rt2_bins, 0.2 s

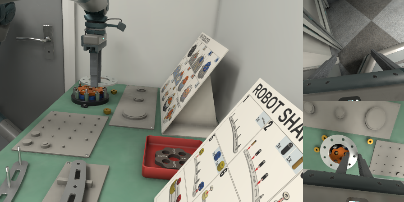R 511 50 936, 1 0 -100, 0 -100 0, 31. L 287 191 298, 44 -10 -89, -20 -98 1, 128. Camera 728 -851 1218, -2 94 -35, 100 5 8

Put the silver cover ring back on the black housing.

0 117 127 125 128 128 128 255 128 128 128 128 128 128 0
